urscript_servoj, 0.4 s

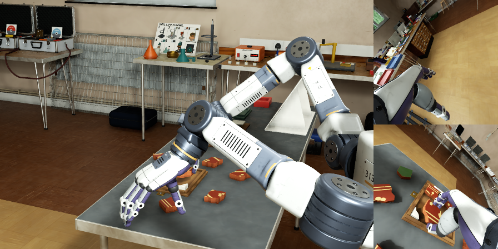R joints 5 129 -44 106 88 -20 55, 400 -630 71, -1 0 -100, 80 -60 0, 45, tips 15 16 124, 24 76 125, 6 76 125, -10 42 56, -22 42 51. L joints 106 2 -84 72 -112 88 -111, 619 -89 218, 0 0 -100, -100 0 0, 96, tips 15 12 123, 21 -106 124, 4 -106 125, -13 -107 122, -28 -104 102. Torso joints 515. Base. Camera 796 766 688, -26 -92 -30, -96 27 2
servoj([0.0897, 2.2538, -0.7723, 1.8565, 1.5343, -0.3543, 0.9584]) # right
rq_move(135) # right
set_thumb([0.015, 0.016, 0.124]) # right
set_index([0.024, 0.076, 0.125]) # right
set_middle([0.006, 0.076, 0.125]) # right
set_ring([-0.010, 0.042, 0.056]) # right
set_little([-0.022, 0.042, 0.051]) # right
servoj([1.8426, 0.0377, -1.4690, 1.2536, -1.9529, 1.5342, -1.9379]) # left
rq_move(0) # left
set_thumb([0.015, 0.012, 0.123]) # left
set_index([0.021, -0.106, 0.124]) # left
set_middle([0.004, -0.106, 0.125]) # left
set_ring([-0.013, -0.107, 0.122]) # left
set_little([-0.028, -0.104, 0.102]) # left
set_torso([0.515])
set_base([0.000, 0.000, 0.0000])

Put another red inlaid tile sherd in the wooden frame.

servoj([0.0765, 2.1948, -0.7412, 1.8272, 1.5546, -0.3374, 0.8516]) # right
rq_move(174) # right
set_thumb([0.017, 0.038, 0.119]) # right
set_index([0.023, 0.064, 0.123]) # right
set_middle([0.006, 0.065, 0.122]) # right
set_ring([-0.011, 0.042, 0.057]) # right
set_little([-0.021, 0.042, 0.051]) # right
servoj([1.8426, 0.0393, -1.4683, 1.2549, -1.9524, 1.5341, -1.9378]) # left
set_base([0.000, 0.000, 0.0001])
